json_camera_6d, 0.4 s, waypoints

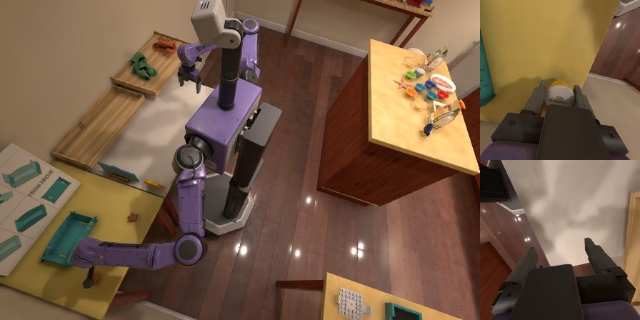R -281 -411 1221, -13 49 86, -91 -40 8, 94. L -518 399 879, -13 48 86, 96 27 0, 51. Base. Camera 1865, 13 -49 -86
{"right": {"position": [-0.281, -0.411, 1.221], "rotation": [-0.384, 0.779, -0.496, -0.914, -0.398, 0.083], "gripper": 0.094}, "left": {"position": [-0.518, 0.399, 0.879], "rotation": [0.236, -0.832, 0.502, 0.963, 0.271, -0.003], "gripper": 0.051}, "base": [0.000, 0.000, 0.000]}

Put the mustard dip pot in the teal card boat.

{"right": {"position": [-0.282, -0.411, 1.220], "rotation": [-0.382, 0.777, -0.500, -0.914, -0.396, 0.084], "gripper": 0.094}, "left": {"position": [-0.581, 0.345, 0.842], "rotation": [0.237, -0.832, 0.502, 0.962, 0.271, -0.005], "gripper": 0.043}, "base": [0.000, 0.000, 0.000]}
